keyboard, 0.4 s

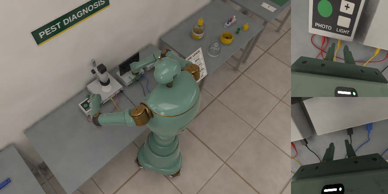R -92 1757 1254, -7 99 8, 73 0 68, 34. L -413 1773 973, -14 98 15, 73 0 68, 28. Base. Camera 1854, 0 85 52, 100 0 0

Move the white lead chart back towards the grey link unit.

L> d1 r12 s2
